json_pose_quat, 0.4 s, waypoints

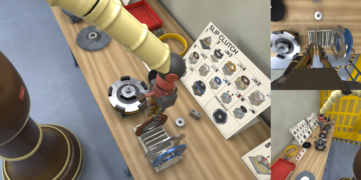R 722 -152 169, -10 -4 -99, 36 -93 0, 16. Base. Camera 609 -535 962, 5 53 -84, 99 -10 0
{"arm": {"position": [0.722, -0.152, 0.169], "rotation": [0.009, 0.982, 0.184, -0.051], "gripper": 0.016}, "base": [0.000, 0.000, 0.000]}

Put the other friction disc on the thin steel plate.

{"arm": {"position": [0.720, -0.153, 0.141]}}
